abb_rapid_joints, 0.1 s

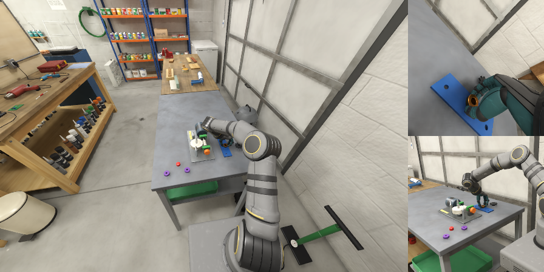R joints 24 50 43 81 110 -82 -56, 555 -65 18, 0 -1 -100, 5 -100 1, 22, tips 13 23 104, 19 57 105, 6 58 105. Torso joints 530. Base. Camera 22 146 627, 72 -11 -69, -15 -99 0
MoveAbsJ [23.7,49.9,43.2,81.0,109.7,-81.5,-56.3], vmax, fine, tool0;
g_MoveTo 21.5;
Set_thumb [13.1,23.5,103.9];
Set_index [19.5,57.4,104.8];
Set_middle [5.7,57.8,104.7];
Set_torso [529.8];
Set_base [0.0,0.0,0.0];

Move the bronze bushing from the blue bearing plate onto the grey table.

MoveAbsJ [23.7,49.9,43.2,80.9,109.7,-81.6,-56.4], vmax, fine, tool0;
g_MoveTo 7.0;
Set_thumb [13.2,34.9,100.7];
Set_index [18.7,51.2,103.2];
Set_middle [5.5,51.6,102.8];
Set_base [0.1,-0.1,0.0];
